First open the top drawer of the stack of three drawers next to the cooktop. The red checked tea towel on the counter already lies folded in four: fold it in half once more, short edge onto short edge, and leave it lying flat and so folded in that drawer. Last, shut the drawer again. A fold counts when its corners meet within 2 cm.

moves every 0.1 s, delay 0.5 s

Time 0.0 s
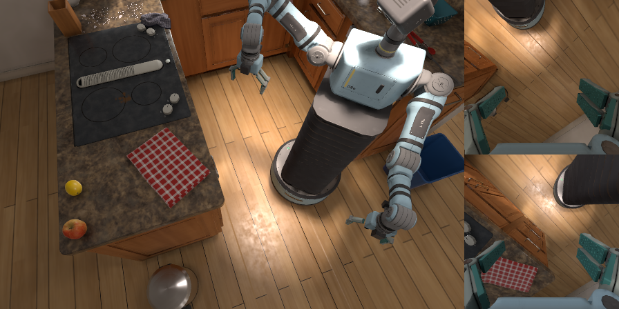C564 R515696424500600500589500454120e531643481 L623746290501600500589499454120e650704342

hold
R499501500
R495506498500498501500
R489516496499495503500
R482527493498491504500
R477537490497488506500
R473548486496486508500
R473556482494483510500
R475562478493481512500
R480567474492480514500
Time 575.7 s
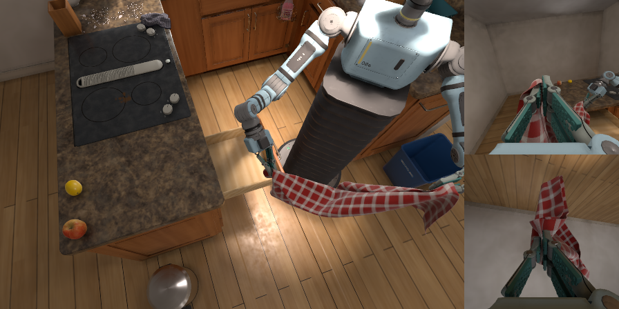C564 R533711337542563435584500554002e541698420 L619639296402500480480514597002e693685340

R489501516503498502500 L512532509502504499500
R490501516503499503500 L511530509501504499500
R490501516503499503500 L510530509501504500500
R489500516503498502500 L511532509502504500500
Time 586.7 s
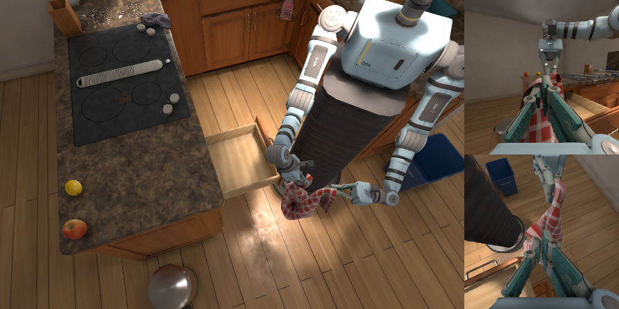C564 R568734336555583491487498401002e561689395 L596734326402483510510501600002e672715369

R502500500506516497500
R502500500506516497500
R502499499505516498500
R502499499506516498500
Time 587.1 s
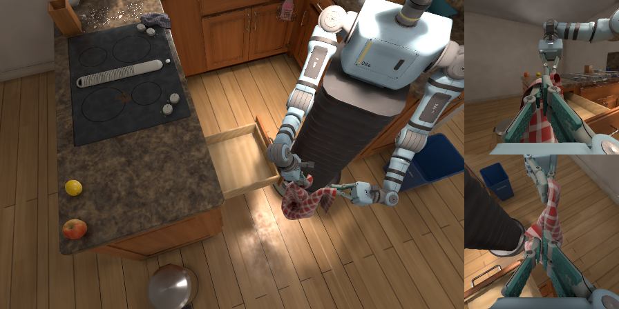C564 R568734335555583488475503403002e562691396 L596734326402482510510501600002e672715369

R502499499506516498500
R502500500506516498500
R502500500506517498500
R502500500505514498500
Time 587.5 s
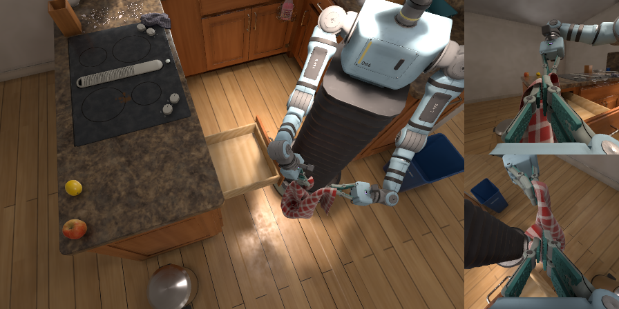C564 R569734335554582482453512413002e563695399 L596734326402482510510501600002e672715369

R502500499504511498500
R501500500502507498500
R501500500501503499500
hold
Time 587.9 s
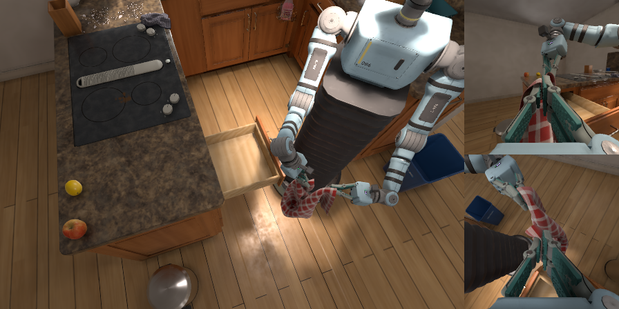C564 R570734335551583476434520428002e565699401 L596734326402482510510501600002e672715369

hold
hold
hold
hold
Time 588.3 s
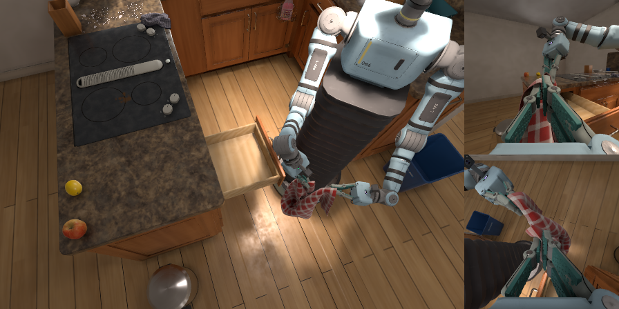C564 R571734334549583473423526441002e567701403 L596734326402482510510501600002e672715369

R496502500501499503500 L495503502500499498500
R493504500502498506500 L491505503500497497500
R492505500503497507500 L488506504500497496500
R492505500503497507500 L489506505500497496500
R492505500503497507500 L489506505500497497500
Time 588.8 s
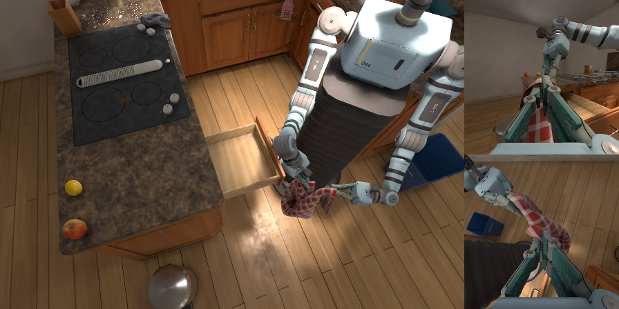C564 R571734334549583473423526442002e567701403 L596734326402482510510501600002e672715369

R492506501503497508500 L489505505500497497500
R492506500503497508500 L489506505500497496500
R492505499503498508500 L489506505500497496500
R492505499503498507500 L490506505500497496500
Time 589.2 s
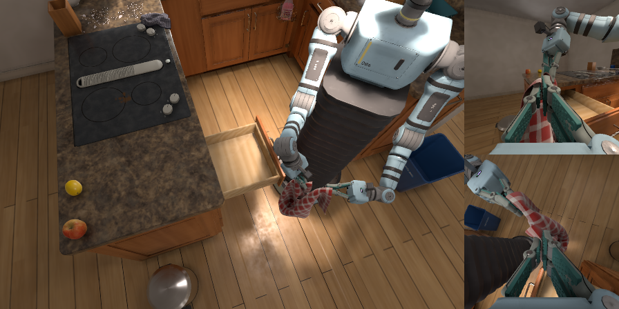C564 R568736334544587477423523440002e567699401 L592736327401487507507500600002e671716372

R491505499503497508500 L490506504500497496500
R491505500503497508500 L490505504500497497500
R491505501503497508500 L489505504500497497500
R491505500503497507500 L489506504500497496500
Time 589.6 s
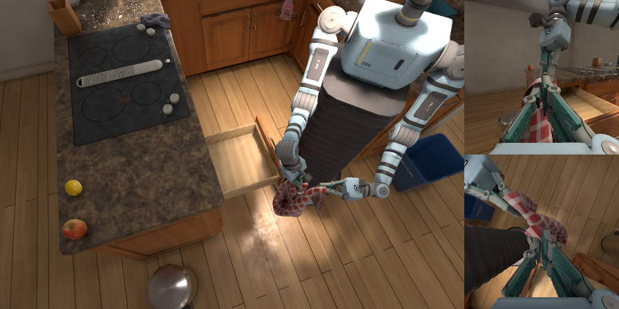C564 R565738334535592483424518437002e567697398 L587739329400492502502500600002e669717377

R492506499503497507500 L490506504500497496500
R492505499502498507500 L490506505500497496500
R492504500502498507500 L490506505500497497500
L494503504500498498500
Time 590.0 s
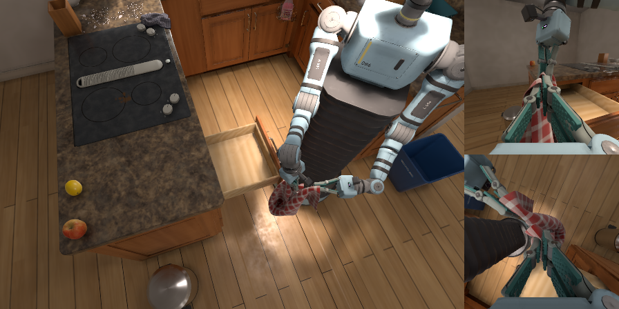C564 R561741334526596489425513435002e568694396 L582741331400497498498500600002e666718380

hold
R500499500
hold
hold
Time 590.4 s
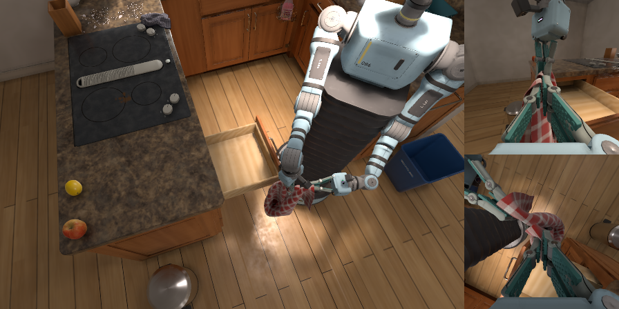C564 R557744334517598494427509432002e568691393 L578744333400502494494500600002e664719384

hold
hold
hold
hold
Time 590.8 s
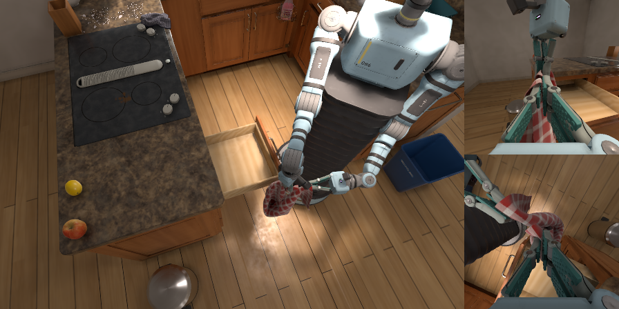C564 R556744334515599495427507432002e569690393 L577745333400504492492501600002e663719386

hold
L500500500
L500500500500500500534
hold
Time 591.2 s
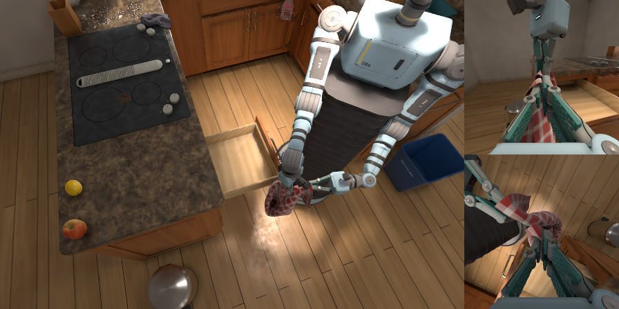C564 R556744334515599495427507432002e569690393 L577745333400504492492501600002e663719386

hold
hold
hold
hold
